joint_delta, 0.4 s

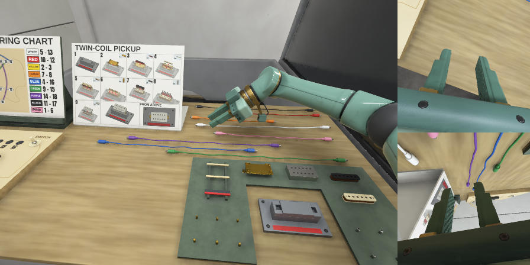R joints 88 65 -78 74 -69 69 -90, 623 -352 78, 40 68 -61, -89 44 -10, 27. L joints 124 49 -88 115 113 -89 72, 540 153 225, 52 -24 -82, -42 -91 0, 33. Torso joints 248. Base. Head -30 36. Camera 181 -44 417, 70 -40 -59, -50 -87 0

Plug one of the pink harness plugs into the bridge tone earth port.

R464518517458545478527500
